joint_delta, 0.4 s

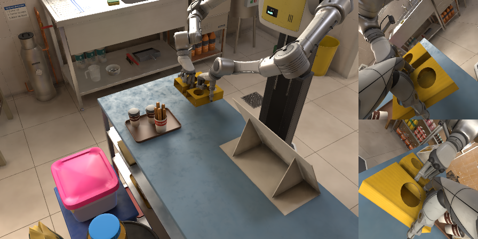R joints 11 52 -35 120 57 -56 -40, 508 -247 84, 26 -8 -96, 17 98 -3, 74, tips 9 -10 133, 16 113 134, 6 47 81, -11 43 71. L joints 72 25 -105 103 45 -27 15, 484 -118 83, 15 1 -99, 15 99 3, 73, tips 9 10 133, 16 -111 135, 7 -47 81, -11 -43 71. Torso joints 918. Base. Camera 1440 805 1055, -49 -58 -66, -76 65 0

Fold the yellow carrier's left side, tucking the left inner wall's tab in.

R501599556554598483495498t500500500i500499501m500500500r500500500 L568600485601553514479497t500499500i500499499m500500500r500500499 B500500500
